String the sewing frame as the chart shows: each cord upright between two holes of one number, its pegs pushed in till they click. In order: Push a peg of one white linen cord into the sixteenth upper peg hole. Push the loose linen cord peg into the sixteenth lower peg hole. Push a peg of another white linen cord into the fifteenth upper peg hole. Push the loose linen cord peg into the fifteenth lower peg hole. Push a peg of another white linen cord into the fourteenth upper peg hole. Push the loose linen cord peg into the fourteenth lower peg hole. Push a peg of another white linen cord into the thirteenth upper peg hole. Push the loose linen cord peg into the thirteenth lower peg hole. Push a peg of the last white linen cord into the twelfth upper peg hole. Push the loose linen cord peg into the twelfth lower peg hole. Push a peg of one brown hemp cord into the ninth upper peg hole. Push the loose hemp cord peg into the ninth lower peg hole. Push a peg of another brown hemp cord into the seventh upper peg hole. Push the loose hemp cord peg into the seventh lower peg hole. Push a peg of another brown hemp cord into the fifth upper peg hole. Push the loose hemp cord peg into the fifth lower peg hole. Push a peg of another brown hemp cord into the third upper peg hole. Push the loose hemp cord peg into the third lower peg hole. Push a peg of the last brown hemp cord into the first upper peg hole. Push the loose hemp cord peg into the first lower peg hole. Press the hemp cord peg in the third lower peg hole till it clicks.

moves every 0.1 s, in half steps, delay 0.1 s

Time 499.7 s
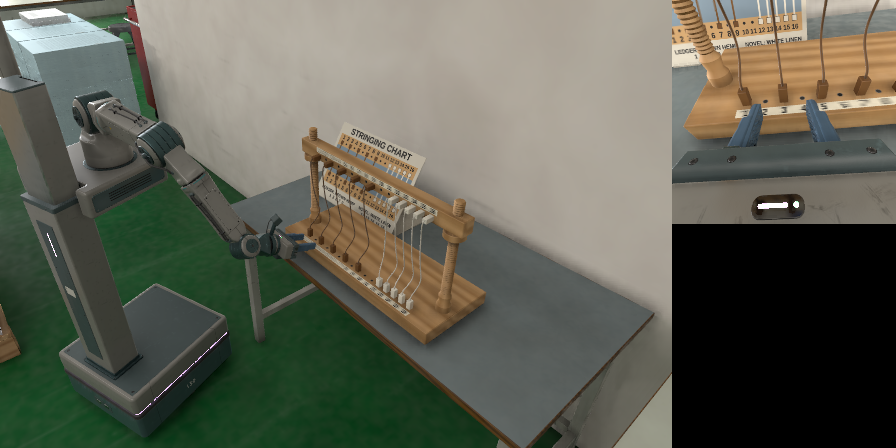C533 R477720567573534559562501422076e383628547

R476462464500518498534
R473458461500520498500e456450469
R471456459500520500500e454450469
R471456461500520500500
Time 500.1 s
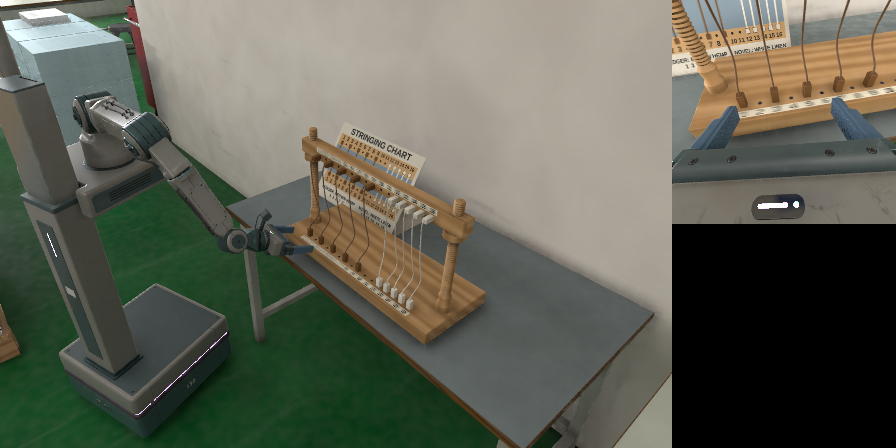C533 R473713560580534549552500415110e377620543

R469456461500520500500
R470456463500520500500
R472460465500518500500
R477466470500516500500
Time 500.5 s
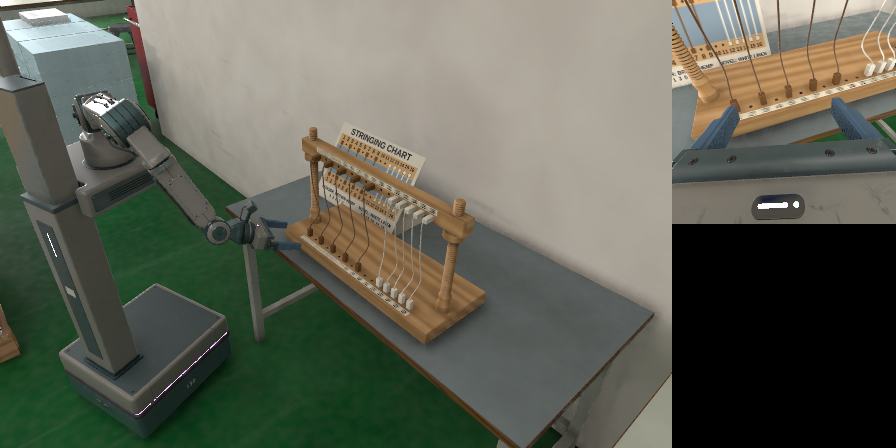C533 R466702551587534535538500407110e367607537

R483476478500512500500
R490484485
R495492494500502500500
hold
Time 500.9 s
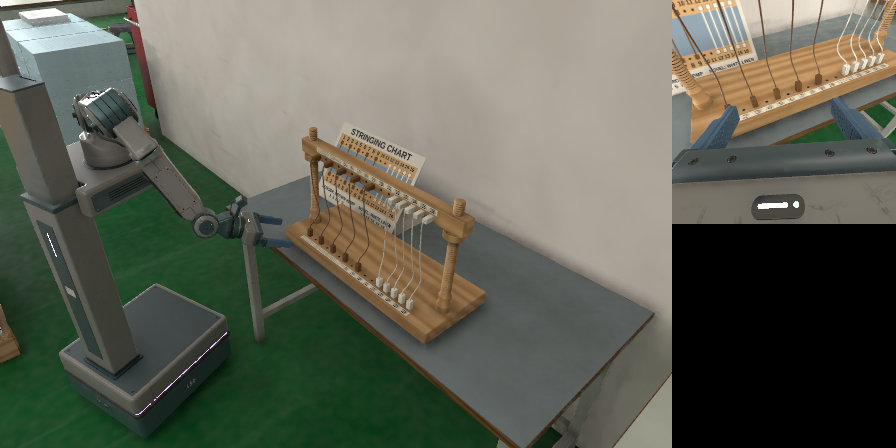C533 R463698547589534529531500405110e364604537

hold
hold
hold
hold
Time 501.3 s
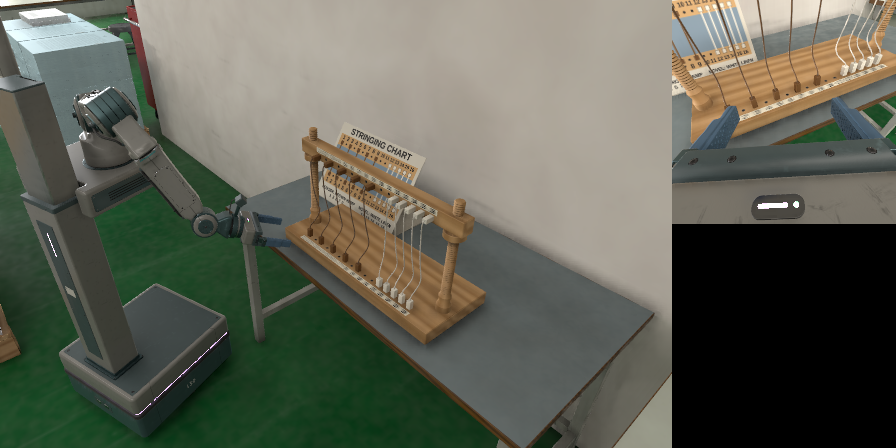C533 R463698546590534529531500405110e363603537

hold
hold
hold
hold
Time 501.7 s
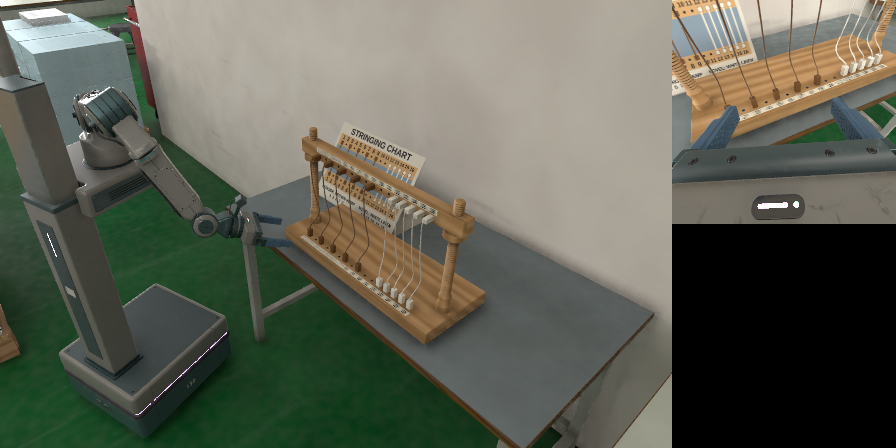C533 R463698547590534529531500405110e363603537

hold
hold
hold
R500500500
done
